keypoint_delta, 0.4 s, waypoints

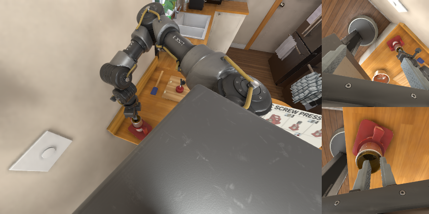R -145 541 290, 0 100 1, 4 -1 100, 20. L -253 115 34, 0 100 0, -11 0 99, 110. Base. Head -49 57. Camera 1626, 0 84 54, 100 0 0

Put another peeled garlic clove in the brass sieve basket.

R500488501500500500500500500 L500500500 B500500500 E501500
